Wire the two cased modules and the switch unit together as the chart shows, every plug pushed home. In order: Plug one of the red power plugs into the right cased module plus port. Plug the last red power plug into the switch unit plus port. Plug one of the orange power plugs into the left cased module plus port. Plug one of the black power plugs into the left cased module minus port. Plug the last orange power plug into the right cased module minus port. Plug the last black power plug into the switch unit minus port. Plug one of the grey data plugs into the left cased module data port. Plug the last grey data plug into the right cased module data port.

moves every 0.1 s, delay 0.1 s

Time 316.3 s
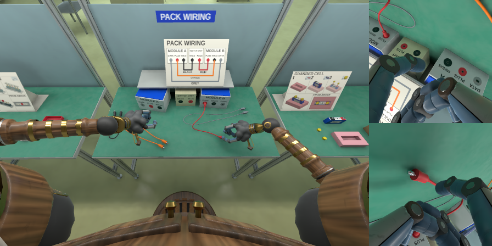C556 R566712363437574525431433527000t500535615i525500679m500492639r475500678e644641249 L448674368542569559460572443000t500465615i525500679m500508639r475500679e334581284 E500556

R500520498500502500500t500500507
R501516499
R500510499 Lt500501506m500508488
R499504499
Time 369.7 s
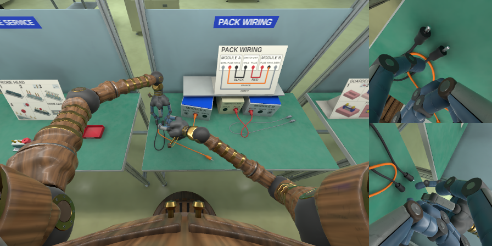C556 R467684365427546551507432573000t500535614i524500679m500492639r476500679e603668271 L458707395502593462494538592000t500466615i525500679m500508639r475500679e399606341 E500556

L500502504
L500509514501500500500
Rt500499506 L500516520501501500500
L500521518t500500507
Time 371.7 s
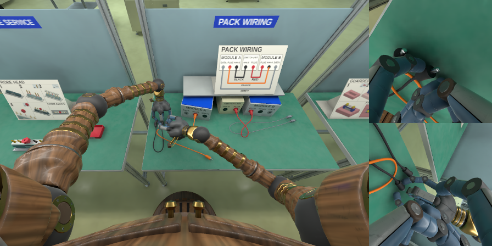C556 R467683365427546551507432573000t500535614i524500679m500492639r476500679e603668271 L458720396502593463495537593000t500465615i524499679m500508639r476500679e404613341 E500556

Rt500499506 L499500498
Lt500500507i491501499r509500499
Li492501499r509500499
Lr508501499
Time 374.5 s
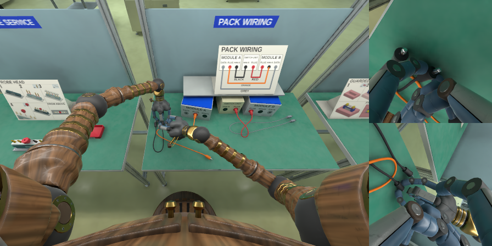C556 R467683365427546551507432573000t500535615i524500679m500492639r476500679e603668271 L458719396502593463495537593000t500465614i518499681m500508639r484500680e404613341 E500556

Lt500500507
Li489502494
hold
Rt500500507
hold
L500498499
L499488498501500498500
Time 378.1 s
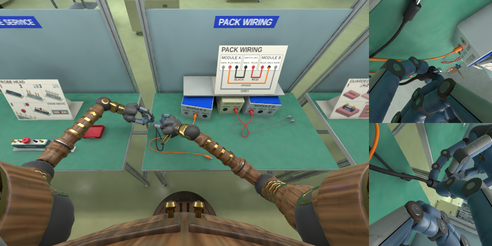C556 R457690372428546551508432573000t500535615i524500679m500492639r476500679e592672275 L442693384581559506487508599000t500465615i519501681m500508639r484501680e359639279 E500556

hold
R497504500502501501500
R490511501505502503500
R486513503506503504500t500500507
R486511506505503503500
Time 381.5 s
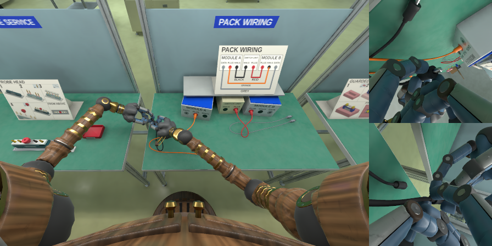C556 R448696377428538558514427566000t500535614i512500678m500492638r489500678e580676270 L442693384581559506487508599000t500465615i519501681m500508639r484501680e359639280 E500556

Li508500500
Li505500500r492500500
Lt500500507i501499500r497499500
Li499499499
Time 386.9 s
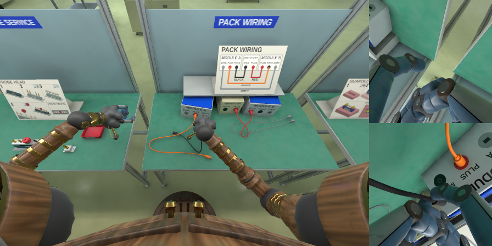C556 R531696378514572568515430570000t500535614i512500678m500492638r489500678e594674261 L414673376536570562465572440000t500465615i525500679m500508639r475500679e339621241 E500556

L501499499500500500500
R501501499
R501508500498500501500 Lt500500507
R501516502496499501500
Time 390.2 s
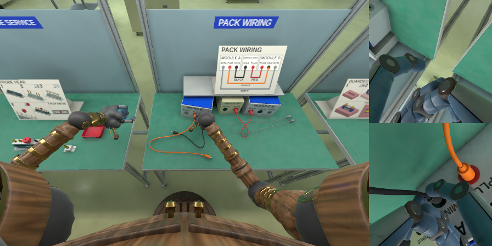C556 R534708395511580559515440578000t500535614i512490678m500492639r489489677e584676270 L414673377536570562465572440000t500465614i525500679m500508639r475500679e339621242 E500556

hold
Lt500501506
hold
hold
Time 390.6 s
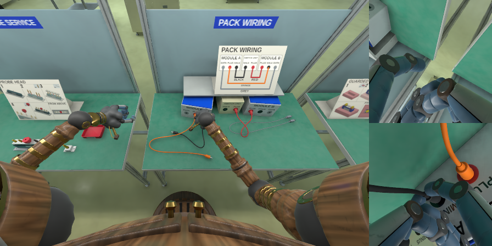C556 R534708395511580559515440579000t500535615i512488677m500492639r489487676e584675271 L414673377536570562465572440000t500465615i525500679m500508639r475500679e339621242 E500556

R507500508
R508500508 Lt500500507
R508500508
R508499508
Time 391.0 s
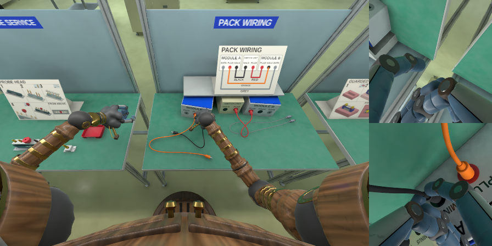C556 R534708395511580559515440579000t500535615i512488677m500492639r489488677e585675271 L414673377536570562465572440000t500465614i525500679m500508639r475500679e339621242 E500556

R507499507
hold
Lt500501506
hold
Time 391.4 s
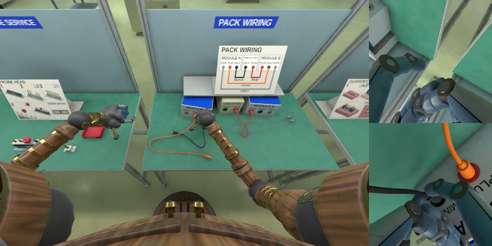C556 R535708396511580559515440579000t500535614i512489677m500492638r489489677e585675270 L414673377536570562465572440000t500465615i525500679m500508639r475500679e339621242 E500556

R506499505
R503501498
R499503492 Lt500500507
R498502492t500499505i486508492
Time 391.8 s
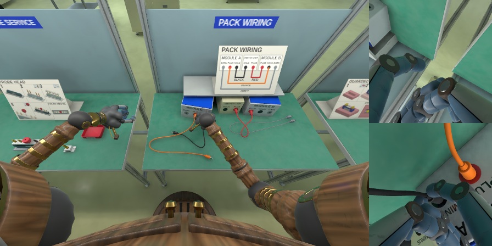C556 R534709394511580560515439578000t500535615i512494678m500492639r489494677e584676268 L414674376536570562465572440000t500465614i525500679m500508639r475500679e339621241 E500556

R499500495t500499506i485502491r515503491
R501499499t500499507i485499491r515499491
R501498503
R501498503 Lt500501506
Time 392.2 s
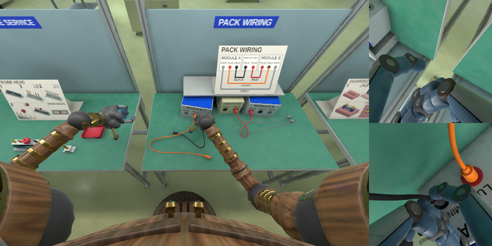C556 R534709393511579560515439578000t500535614i512496678m500492639r488496678e583676266 L414673376536570562465572440000t500465615i525500679m500508639r475500679e339621240 E500556

Rr515502491
hold
hold
Rt500499506i508500501r493500501 Lt500500507
Rr492500501
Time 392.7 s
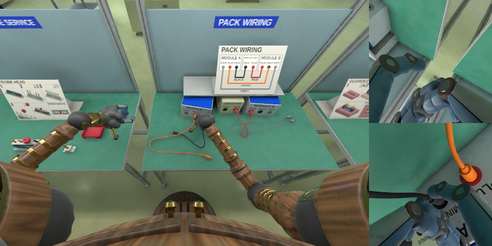C556 R534709394512579560515439578000t500535615i512495678m500492639r488495678e583676267 L414674376536570562465572440000t500465614i525500679m500508639r475500679e339621241 E500556

hold
Rt500500507i508500500r492501500
Ri508501500m500492488r492502500
Ri505503500r494503500 Lt500501506
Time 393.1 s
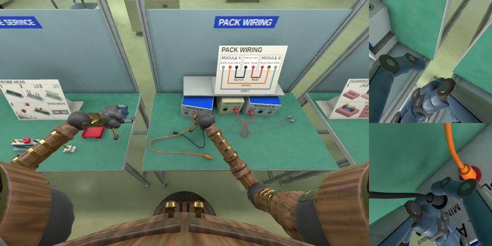C556 R534709394511579560515439578000t500535614i522495678m500492639r479495678e583676267 L414674376536570562465572440000t500465615i525500679m500508639r475500679e339621240 E500556

Ri503504501r496504501
Rr499503501
Rt500499506
Ri500501500 Lt500500507
Rr500501500
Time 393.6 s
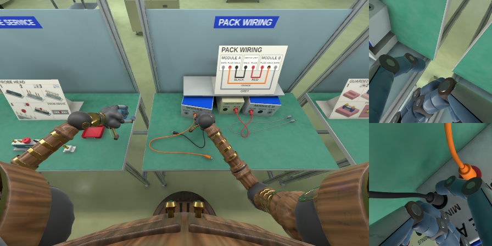C556 R534709394511579560515439578000t500534614i525500679m500492639r475499679e583676267 L414674376536570562465572440000t500465614i525500679m500508639r475500679e339621240 E500556

hold
R501498498t500500507
R502489493
R503480487500499500500e507499498 Lt500501506
R505472482501494500500e530492501 Lm500508488
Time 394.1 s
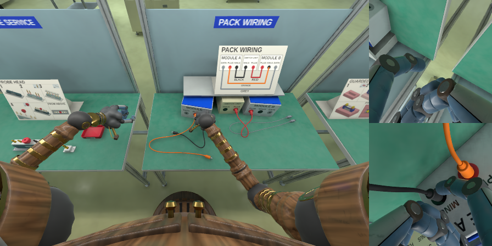C556 R534706392511579560515439578000t500535614i525500679m500492639r475500679e583676266 L414674376536570562465572440000t500465615i525500679m500508639r475500679e339621240 E500556

R507469479502490500500e546487501
R511469478503487500500t500499506e548485495
R511470478503484501500 Lt500500507
R512470477502483501500
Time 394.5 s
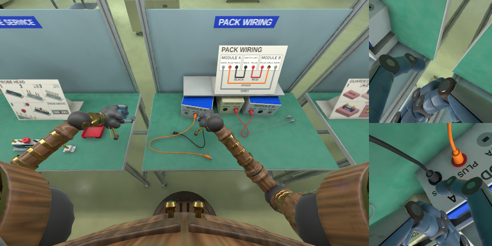C556 R537691382499575566500434575000t500534614i525500679m500492639r475500679e605670263 L414673376536570562465572440000t500465614i525500679m500508639r475500679e339621241 E500556

R513470477502483501500
R515471477503483501500t500500507
R516473477503484501500
R516474477503484501500 Lt500501506
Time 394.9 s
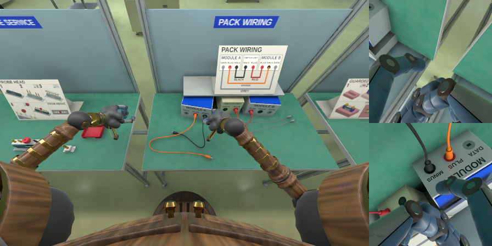C556 R541679374484572567484431571000t500535614i525500679m500492639r475500679e621661258 L414673376536570562465572440000t500465615i525500679m500508639r475500679e339621241 E500556

R516476479503485501500
R514480482502489501500
R511484486501493501500t500499506
R507491492500496500500 Lt500500507
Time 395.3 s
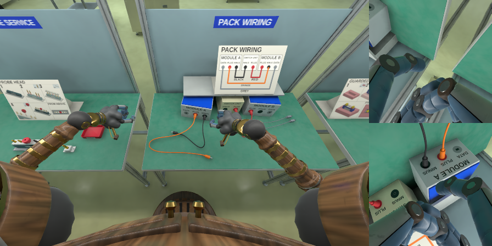C556 R546670365471570566472428564000t500535615i525500679m500492639r475500679e638648249 L414673376536570562465572440000t500465614i525500679m500508639r475500679e339621241 E500556

R503497498500498500500
hold
R501500499t500500507
hold
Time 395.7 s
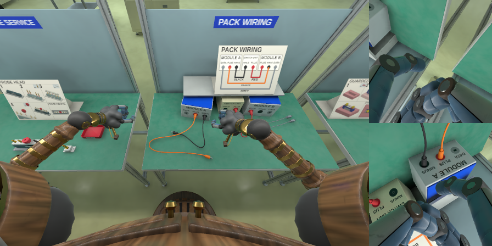C556 R548668364469570565470428563000t500534614i525500679m500492639r475500679e641645247 L414673376536570562465572440000t500465615i525500679m500508639r475500679e339621241 E500556

Lt500501506 B499493500
Rm500492488 B496480500
B493466500
R507500498t500499506 B492454500
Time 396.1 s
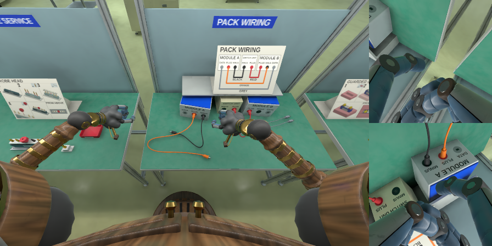C556 R549668364470570565470428563000t500535615i525500679m500492639r475500679e645645246 L416674376536570562466572440000t500465614i525500679m500508639r475500679e342621240 E500556

Lt500500507 B490446500
B489443500
Rt500500506 B490443500
Rt500500507 B491447500
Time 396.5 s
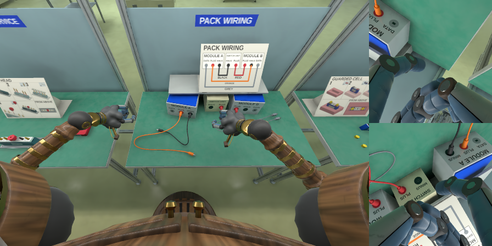C556 R548668364469569565471428563000t500534614i525500679m500492639r475500679e637645247 L414673376536570562465572440000t500465614i525500679m500508639r475500679e335621242 E500556

B492455500
Lt500501506 B493466500
B496479500
hold
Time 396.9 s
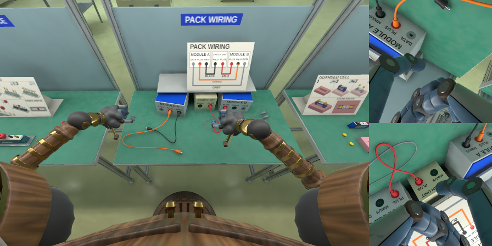C556 R547668365469569565471428563000t500535615i525500679m500492639r475500679e639645248 L413673376535570562465572440000t500465615i525500679m500508639r475500679e336621241 E500556

Rt500499506
Lt500500507
hold
hold
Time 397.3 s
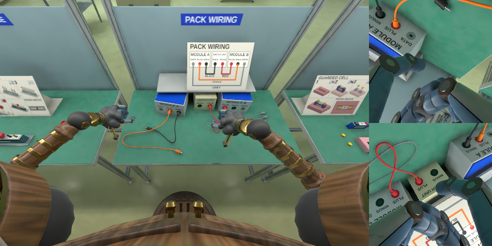C556 R548668364469570565470428563000t500534614i525500679m500492639r475500679e642645247 L414674376536570562466572439000t500465614i525500679m500508639r475500679e340621241 E500556

Rt500500507
hold
Lt500501506
hold
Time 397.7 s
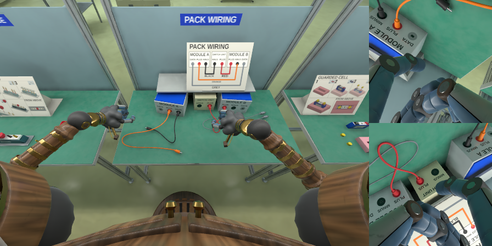C556 R548668364469569565470428563000t500535614i525500679m500492639r475500679e641645247 L414673376536570562465572440000t500465615i525500679m500507639r475500679e338621241 E500556

hold
R490504494499496499500t500499506 L511501497497506497500
R479509489499492498500 L522503494495511495500t500500507
R470514486498489498500 L526504495494514493500
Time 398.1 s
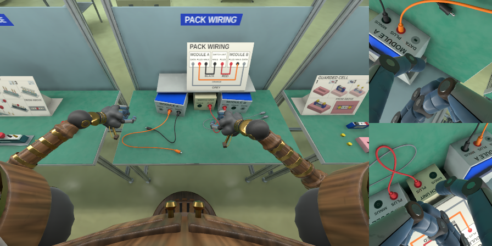C556 R544670363467570563467429562000t500535615i525500679m500492639r475500679e642645249 L417674376541570558464571440000t500465614i525500679m500508639r475500679e338619243 E500556

R464517483497487497500 L527505494493515493500
R461519482497485497500t500500507 L528505494493515493500
R459520481497484497500 L529504494493515492500
R459521480497484497500 L529504494493515492500t500501506
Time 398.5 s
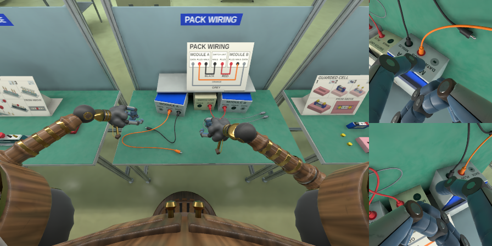C556 R525679354458575551449434555000t500535614i525500679m500492639r475500679e640645260 L432677372562570537457569441000t500465615i525500679m500507639r475500679e336612257 E500556

R458522480496485497500 L529504494493515492500
R459522481496485497500 L530504494493515492500
R460523482497484497500t500499506 L529505494493515493500
R462524482497484497500e481505531 L529505494494515493500t500500507e516514532
